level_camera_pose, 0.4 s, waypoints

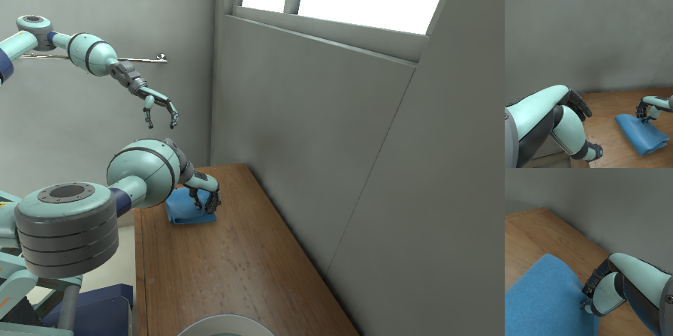R -86 516 584, 1 100 0, 93 -1 37, 6, tips 15 34 125, 21 58 126, 4 54 126, -13 56 122. L -266 372 808, 22 77 -60, -93 -2 -37, 52, tips 15 -13 125, 21 -80 126, 4 -80 125, -12 -81 122. Camera 548, 6 53 84, 99 -11 0
R479629396501600500593499537006t500500500i500500500m500500500r500500500 L434593452522577440407498463052t500500500i500500500m500500500r500500500

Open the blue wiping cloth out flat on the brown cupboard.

R479629396501600500593499537000t500506500i500490500m500493499r500492500 Lt501500500
